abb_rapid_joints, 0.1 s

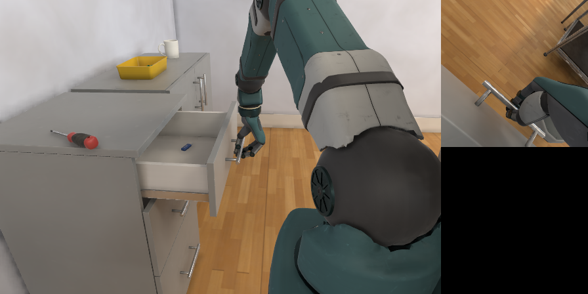R joints 73 55 77 48 107, 262 -580 41, 60 -1 -80, -80 0 -60, 0, tips 15 42 124, 21 50 125, 5 47 123. Torso joints 480. Camera 160 277 492, 16 -88 -45, -99 -16 -4
MoveAbsJ [73.4,54.7,76.9,48.2,106.8], vmax, fine, tool0;
g_MoveTo 0.0;
Set_thumb [15.0,41.5,123.5];
Set_index [21.4,50.1,124.8];
Set_middle [4.7,47.4,122.6];
Set_torso [480.0];

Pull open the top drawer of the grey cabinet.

MoveAbsJ [78.8,52.7,80.7,46.4,101.5], vmax, fine, tool0;
Set_thumb [18.1,65.7,112.5];
Set_index [19.1,34.2,117.5];
Set_middle [4.9,44.7,120.8];
